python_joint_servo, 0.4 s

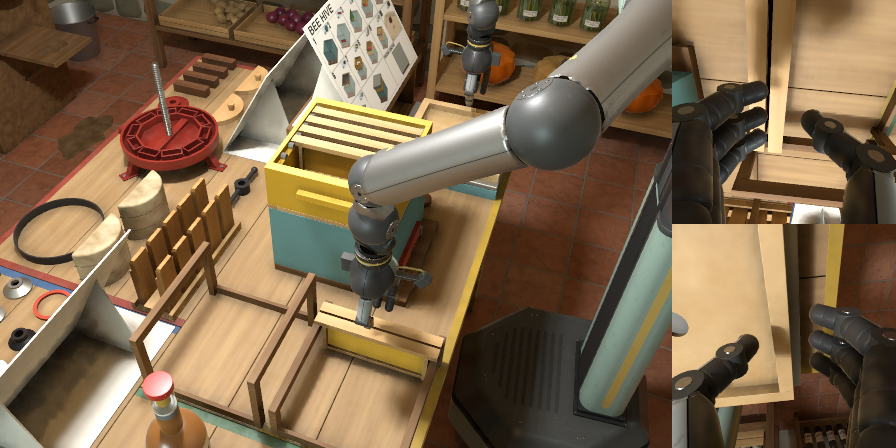R joints 74 58 -124 103 -48 -20 -134, 372 -365 115, -2 -6 -100, -9 -99 6, 41, tips 0 -30 145, 23 29 146, 0 29 147, -23 29 147. L joints 83 67 -122 90 -50 1 17, 437 467 171, -1 -6 -100, 9 99 -6, 27, tips 0 23 145, 23 -22 146, 0 -22 147, -23 -22 146. Torso joints 941. Base. Camera 285 1189 1084, 21 -69 -69, -96 -28 -1
right.servo_j([1.287, 1.020, -2.156, 1.802, -0.831, -0.351, -2.341])
right.gripper.move(0.041)
right.move_thumb(0.000, -0.030, 0.145)
right.move_index(0.023, 0.029, 0.146)
right.move_middle(0.000, 0.029, 0.147)
right.move_ring(-0.023, 0.029, 0.147)
left.servo_j([1.443, 1.174, -2.131, 1.563, -0.879, 0.017, 0.302])
left.gripper.move(0.027)
left.move_thumb(0.000, 0.023, 0.145)
left.move_index(0.023, -0.022, 0.146)
left.move_middle(0.000, -0.022, 0.147)
left.move_ring(-0.023, -0.022, 0.146)
torso.move(0.941)
base.move(0.000, 0.000, 0.000)

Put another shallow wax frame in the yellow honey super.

right.gripper.move(0.042)
right.move_thumb(0.000, -0.031, 0.145)
right.move_index(0.023, 0.028, 0.146)
right.move_middle(0.000, 0.028, 0.146)
left.servo_j([1.335, 1.123, -2.133, 1.468, -0.770, 0.029, 0.278])
left.move_thumb(0.000, 0.022, 0.145)
